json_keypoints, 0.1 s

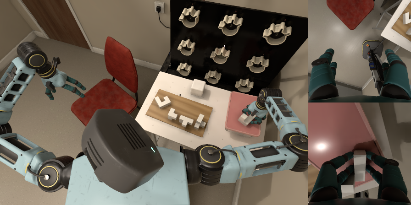R 364 -583 91, -2 0 -100, -79 -62 1, 25, tips 19 -20 130, 19 21 131, -19 21 131, -19 -20 131. L 399 290 411, 0 0 -100, 0 -100 0, 112, tips 19 66 131, 19 -66 131, -19 -66 131, -19 66 131. Base. Camera -26 -112 1020, 49 5 -87, -4 -100 -8
{"right": {"points": [366.3, -583.4, 211.1, 382.1, -569.7, 90.8, 346.7, -597.3, 91.4], "thumb": [18.6, -19.8, 130.0], "index": [18.6, 21.2, 130.7], "middle": [-18.6, 21.0, 130.7], "ring": [-18.6, -20.0, 130.7]}, "left": {"points": [399.4, 289.9, 531.0, 399.1, 224.0, 411.1, 399.1, 355.7, 411.0], "thumb": [18.6, 66.1, 131.0], "index": [18.6, -66.1, 131.0], "middle": [-18.6, -66.1, 131.0], "ring": [-18.6, 66.1, 131.0]}, "base": [0.0, 0.0, 0.000]}

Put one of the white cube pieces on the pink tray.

{"right": {"points": [366.2, -583.5, 210.9, 396.2, -558.8, 90.4, 332.5, -608.5, 91.4], "thumb": [18.6, -44.8, 131.0], "index": [18.6, 46.2, 130.7], "middle": [-18.6, 46.0, 130.7], "ring": [-18.6, -45.0, 130.7]}, "left": {"points": [399.2, 289.8, 531.1, 399.1, 223.8, 411.2, 399.0, 355.5, 411.0]}, "base": [0.1, 0.1, 0.000]}
